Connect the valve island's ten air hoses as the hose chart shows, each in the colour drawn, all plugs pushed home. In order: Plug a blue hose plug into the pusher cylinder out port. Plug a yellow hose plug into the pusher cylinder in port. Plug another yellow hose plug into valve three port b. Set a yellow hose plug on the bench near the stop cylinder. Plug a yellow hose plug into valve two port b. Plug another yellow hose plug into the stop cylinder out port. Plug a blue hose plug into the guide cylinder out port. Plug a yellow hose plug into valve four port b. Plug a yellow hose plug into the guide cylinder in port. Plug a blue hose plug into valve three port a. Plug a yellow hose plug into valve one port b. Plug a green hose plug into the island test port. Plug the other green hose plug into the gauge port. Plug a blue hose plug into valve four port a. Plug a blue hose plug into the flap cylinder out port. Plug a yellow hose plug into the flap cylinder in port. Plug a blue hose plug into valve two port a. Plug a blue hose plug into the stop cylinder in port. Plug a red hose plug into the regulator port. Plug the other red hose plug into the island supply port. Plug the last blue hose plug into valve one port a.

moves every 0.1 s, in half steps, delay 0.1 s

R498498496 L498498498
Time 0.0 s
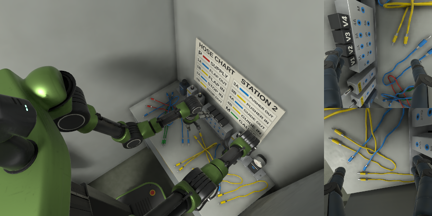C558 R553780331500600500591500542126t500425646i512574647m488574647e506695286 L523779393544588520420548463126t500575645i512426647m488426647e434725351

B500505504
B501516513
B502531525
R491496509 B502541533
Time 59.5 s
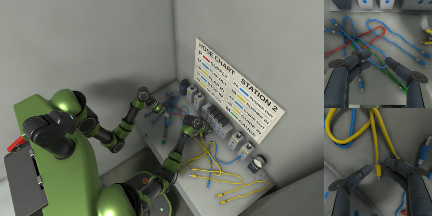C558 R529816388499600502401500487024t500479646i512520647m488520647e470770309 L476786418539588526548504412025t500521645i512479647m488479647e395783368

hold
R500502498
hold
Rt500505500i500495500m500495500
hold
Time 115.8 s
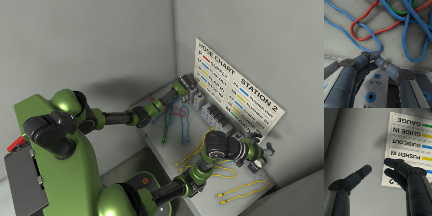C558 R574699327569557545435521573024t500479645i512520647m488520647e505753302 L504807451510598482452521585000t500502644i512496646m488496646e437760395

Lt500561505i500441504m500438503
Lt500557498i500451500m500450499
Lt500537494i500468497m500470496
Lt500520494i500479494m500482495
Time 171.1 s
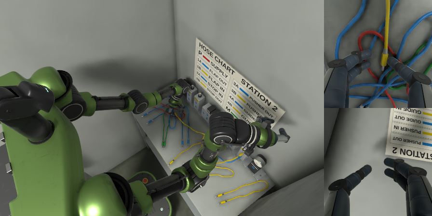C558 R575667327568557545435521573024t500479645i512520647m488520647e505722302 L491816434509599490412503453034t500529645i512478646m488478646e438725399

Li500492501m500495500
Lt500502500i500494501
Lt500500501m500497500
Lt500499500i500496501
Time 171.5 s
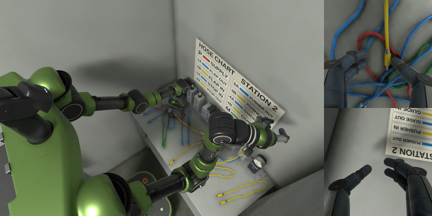C558 R574667327569557545435521573024t500479645i512520647m488520647e505722302 L491816434509599490412504453044t500534645i512472646m488473646e438725399

Lt500498500i500497501
Lt500497500
Lt500497501i500498502m500499501
Lt500497501i500499502
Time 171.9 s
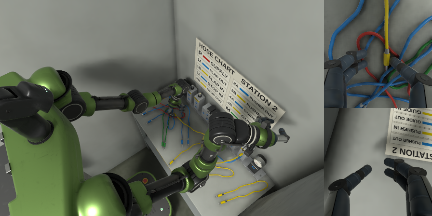C558 R574667327569557545435521573024t500479645i512520647m488520647e505722302 L491816434509599490412503453042t500531645i512471646m488472646e438725399

hold
Lt500498500i500500501m500500501
L498496496m500500501
L498490496t500495500i500505500m500504500
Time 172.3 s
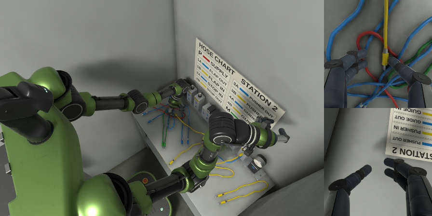C558 R574667327569557545435521573024t500479645i512520647m488520647e505722302 L491816434509599490412504453039t500528646i512472648m488473647e438725399

Lt500494500i500507499m500507499
L500494498t500494500i500508499m500507499
L498504498t500494499i500507499m500506499
L498510498t500495500i500506500m500505500
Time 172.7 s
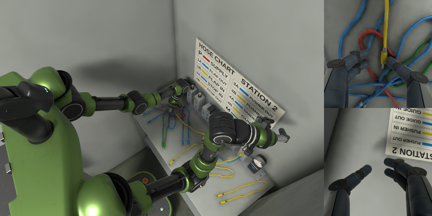C558 R574667327569557545435521573024t500479645i512520647m488520647e505722302 L491815434510599490412504453028t500523646i512478647m488478647e438726398

Lt500498499i500502499m500501499
Lt500495499i500504499m500504499
Lt500493498i500505499m500505499
Lt500493498i500505499m500505499
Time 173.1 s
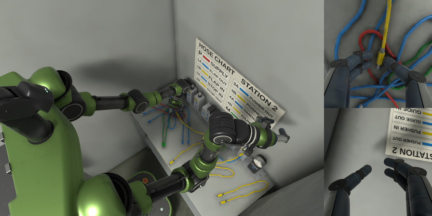C558 R574667327569557545435521573024t500479645i512520647m488520647e505722302 L491816434510599490412504453019t500518645i512482646m488482646e439724399

Lt500494498i500505499m500505499
Lt500504502i500498501m500499501
Lt500506502m500498501
Lt500507502
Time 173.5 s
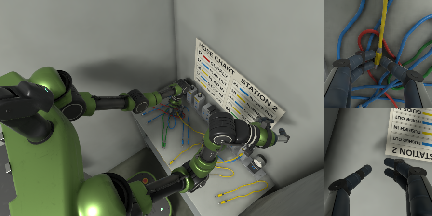C558 R574667327569557545435521573024t500479645i512520647m488520647e505722302 L491817434510599490412504453009t500513644i512487646m488486646e439725399

Lt500502501
hold
Lt500499500
hold
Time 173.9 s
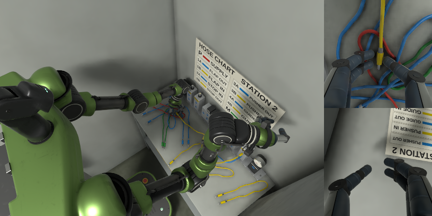C558 R574667327569557545435521573024t500479645i512520647m488520647e505722302 L491817434510599490412504453016t500518646i512484647m488484646e439725399

Li500501500
L497496494500502500500t500499500i500501500
L497494488502506500500i500501500
L498494482502506502500i500499500
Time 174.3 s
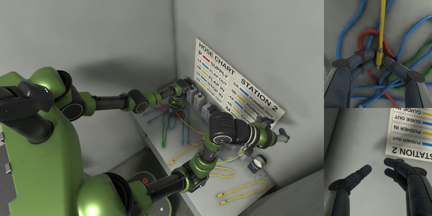C558 R574667327569557545435521573024t500479645i512520647m488520647e505722302 L491817434510599490412504453016t500517646i512485647m488484646e439725399

L501496480502504502500i500499500
L504498485502502502500
L501500492500502502500
hold
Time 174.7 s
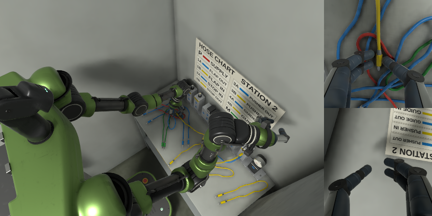C558 R574667327569557545435521573024t500479645i512520647m488520647e505722302 L491816431508599491410503456015t500517646i512484647m488484646e438727397

hold
hold
Lt500494499i500505500m500504500
L498498496t500494500
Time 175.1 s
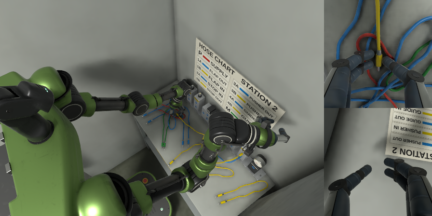C558 R574667327569557545435521573024t500479645i512520647m488520647e505722302 L492817431508599490410503456015t500517646i512484647m488484646e439726397

Li500505500m500504500
Lt500501500i500500499m500505500
Lt500496498i500504498m500502499
L498498498t500490495i500508496m500506497
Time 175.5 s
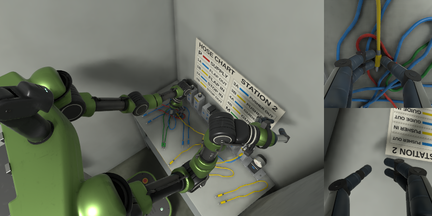C558 R574667327569557545435521573024t500479645i512520647m488520647e505722302 L492817431508599490410503456009t500513646i512487647m488487647e439726397

Lt500484493i500512496m500509496
Li500512496m500510496
hold
Lt500487494i500512495
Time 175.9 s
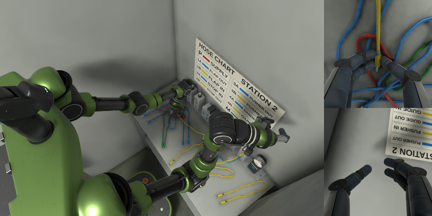C558 R574667327569557545435521573024t500479645i512520647m488520647e505722302 L492817431508599490410503456006t500511645i512488646m488488646e439726397

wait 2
L498496498
L498494498
L498490498
L496486499
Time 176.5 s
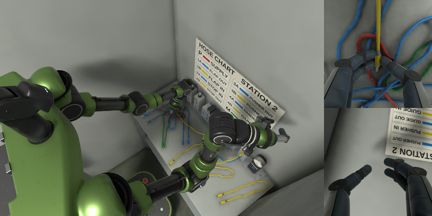C558 R574667327569557545435521573024t500479645i512520647m488520647e505722302 L492816431508599490410503456006t500511645i512488646m488488646e439726397

L498480498498506502500
L498478498497510504500
L500482498499510504500
hold
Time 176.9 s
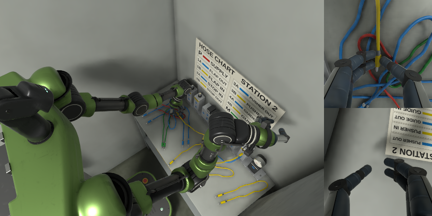C558 R574667327569557545435521573024t500479645i512520647m488520647e505722302 L492814431506599489409501459006t500511645i512488646m488488646e439726397

hold
hold
L496498500501502496500
L496498502505504491500
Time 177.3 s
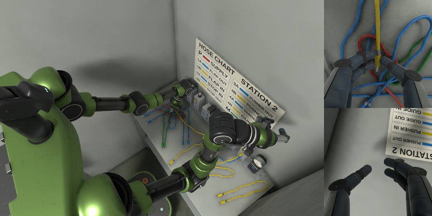C558 R574667327569557545435521573024t500479645i512520647m488520647e505722302 L492813431505599489408500461006t500511645i512488646m488488646e439726396

L495496507510506485500
L493496509516508482500
L492494513518512482500
L492494515514516486500
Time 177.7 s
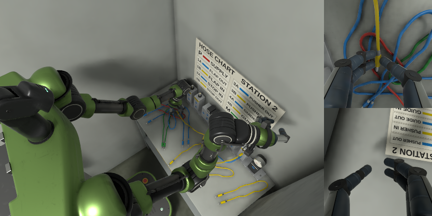C558 R574667327568557545435521573024t500479645i512520647m488520647e505722302 L492813432512599494407509465006t500511645i512488646m488488646e433732393

L493494521508518497500
L493496527501522508500
L496496531498524514500
L496494531496524517500
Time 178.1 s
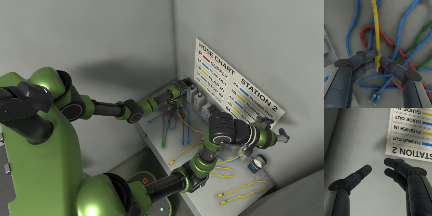C558 R574667327569557545435521573024t500479645i512520647m488520647e505722302 L491812436515599498404514476006t500511645i512488646m488488646e431734391

L495494527496522517500
L495492521496520515500
L494492515497516508500
L493494511499512504500t500488495i500513495m500511496
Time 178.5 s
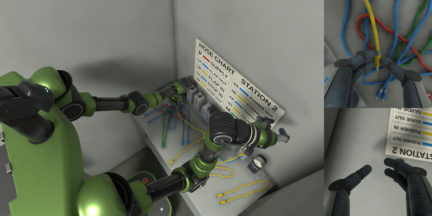C558 R575667327569557545435521573024t500479645i512520647m488520647e505722302 L490812441505600494401504490006t500511645i512488646m488488646e439725398

L495496507
hold
hold
hold
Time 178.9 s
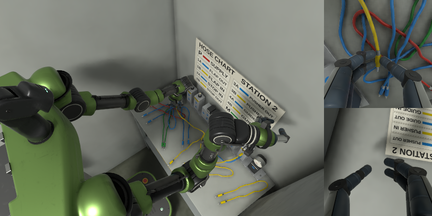C558 R574667327569557545435521573024t500479645i512520647m488520647e505722302 L490811443503600493400502495006t500511645i512488647m488489646e442722400

hold
L496496499502494502500
L492494499502488502500t500485493i500515493m500512494
L488492501504478498500t500484493i500516493m500513494
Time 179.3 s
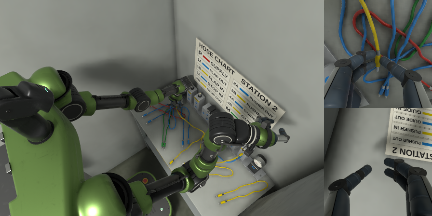C558 R574667327569557545435521573024t500479645i512520647m488520647e505722302 L490811443502600493400502494006t500511645i512488647m488489646e442722400

L485492506507472493500
L481492508508470487500t500486493i500512495m500509496
L479492511510470483500t500490495i500507498m500506498
L475492511511470478500t500505504i500496504m500496504
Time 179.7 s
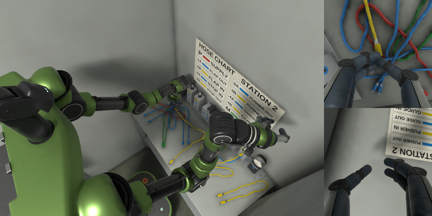C558 R574667327568557545435521573024t500479645i512520647m488520647e505722302 L488810444506600498402506479000t500503641i512496643m488496643e436727398

L474492515511472478500t500504504i500499503m500498503
L468492520509474479500t500502503i500501502m500500502
L465492525506474481500t500501501i500501500m500500501
L465494527502478486500t500492496i500506497m500506497
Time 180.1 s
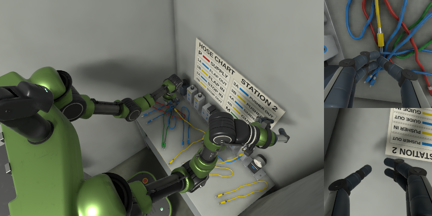C558 R574667327569557545435521573024t500479645i512520647m488520647e505722302 L484809447519598506409520462000t500506645i512494646m488493646e425736394

L469496524501482490500t500485492i500512494m500512495
L478496519501488494500t500483490i500514493m500514493
L484496514500492496500t500485492i500513494
L491496507500496498500
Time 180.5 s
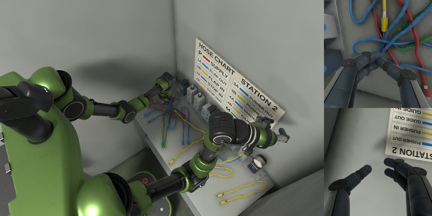C558 R574667327569557545435521573024t500479645i512520647m488520647e505722302 L478808452525596510417527452000t500502643i512497645m488497645e419739393

L496498502t500487493m500511495
hold
hold
R498498498
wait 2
L500498498
hold
